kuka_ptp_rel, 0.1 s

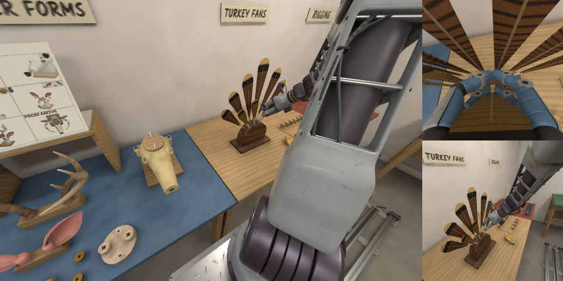R joints 60 30 104 59 48 -8, 708 -439 218, 66 13 -74, -1 -98 -18, 0, tips 18 -7 146, 18 6 146, -18 8 147, -18 -9 146. Torso joints 430. Base. Camera 276 147 590, 65 -38 -65, -51 -86 0

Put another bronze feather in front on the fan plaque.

PTP_REL {A1 -0.10, A2 0.06, A3 -0.29, A4 -0.66, A5 0.07, A6 0.63}
